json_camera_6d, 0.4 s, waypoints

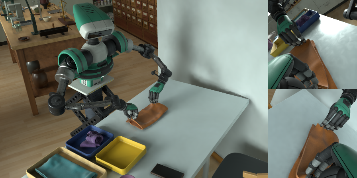R -22 180 1858, 14 83 55, 65 -49 57, 0, tips 16 42 123, 21 56 125, 4 53 124, -13 50 122, -27 53 109. L 132 84 2010, -7 94 34, 67 -21 72, 0, tips 14 -46 121, 20 -59 125, 4 -56 124, -12 -52 122, -28 -55 109. Base. Camera 1075, -6 -88 -47
{"right": {"position": [-0.022, 0.180, 1.858], "rotation": [-0.743, -0.279, 0.608, 0.655, -0.491, 0.575], "gripper": 0.000, "thumb": [0.016, 0.042, 0.123], "index": [0.021, 0.056, 0.125], "middle": [0.004, 0.053, 0.124], "ring": [-0.013, 0.050, 0.122], "little": [-0.027, 0.053, 0.109]}, "left": {"position": [0.132, 0.084, 2.010], "rotation": [-0.742, -0.281, 0.608, 0.666, -0.211, 0.715], "gripper": 0.000, "thumb": [0.014, -0.046, 0.121], "index": [0.020, -0.059, 0.125], "middle": [0.004, -0.056, 0.124], "ring": [-0.012, -0.052, 0.122], "little": [-0.028, -0.055, 0.109]}, "base": [0.000, 0.000, 0.000]}

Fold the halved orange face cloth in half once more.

{"right": {"position": [-0.026, 0.182, 1.857], "rotation": [-0.759, -0.269, 0.592, 0.628, -0.544, 0.557], "gripper": 0.000, "thumb": [0.018, 0.064, 0.112], "index": [0.020, 0.041, 0.119], "middle": [0.004, 0.049, 0.122], "ring": [-0.013, 0.050, 0.122], "little": [-0.027, 0.052, 0.109]}, "left": {"position": [0.130, 0.083, 2.016], "rotation": [-0.760, -0.267, 0.593, 0.647, -0.211, 0.733], "gripper": 0.000, "thumb": [0.018, -0.064, 0.112], "index": [0.020, -0.044, 0.119], "middle": [0.004, -0.050, 0.121], "ring": [-0.012, -0.053, 0.122], "little": [-0.028, -0.055, 0.109]}, "base": [0.000, 0.000, 0.000]}
